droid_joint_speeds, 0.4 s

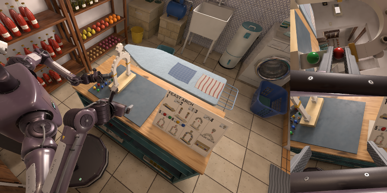R joints 59 104 -21 138 -61 25 -67, 412 -252 373, 58 41 -71, 57 -82 0, 110. L joints 38 60 -90 105 50 6 -44, 549 146 145, 83 -52 17, -25 -7 97, 20. Torso joints 779. Base. Camera 253 -610 968, 39 44 -81, 80 -60 6

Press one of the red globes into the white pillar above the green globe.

[0.00, 0.00, 0.00, 0.00, 0.00, 0.00, 0.00, 0.00, 0.00, -0.01, 0.00, 0.00, -0.01, -0.02, -0.02, 0.72, 0.000, 0.000, 0.000, 0.000]
